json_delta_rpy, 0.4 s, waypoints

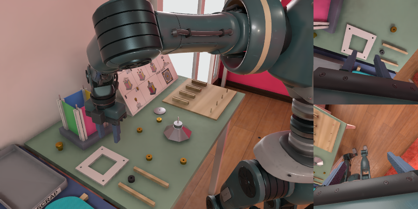R 357 -215 383, 0 0 -100, 0 -100 0, 110. L 120 555 125, 0 0 -100, -55 -83 0, 46. Base. Camera -458 493 614, 82 -12 -55, -15 -99 0

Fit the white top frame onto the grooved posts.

{"right": {"position": {"x": -0.1, "y": 0.0, "z": -0.1}}, "left": {"position": {"x": -26.7, "y": -1.1, "z": -77.1}, "rotation": {"roll": -0.1, "pitch": 0.0, "yaw": -7.6}}, "base": {"forward": 0.0, "left": 0.1, "turn_left": 0.0}}
